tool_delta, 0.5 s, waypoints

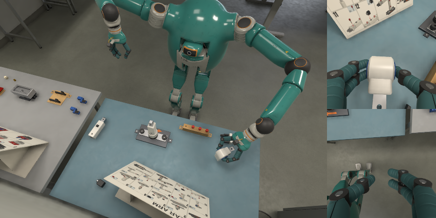R -236 664 753, 0 100 -2, -95 1 30, 24, tips 0 -21 146, 12 20 147, -12 20 147. L 280 858 268, -59 76 -26, -41 0 91, 41, tips 0 29 145, 12 -30 146, -12 -30 146. Base. Camera 967, -1 85 52, 100 1 0

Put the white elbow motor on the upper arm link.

R500500500500500500501t500500500i500500500m500500500 L641624519476496529486t500469487i500527491m500526492
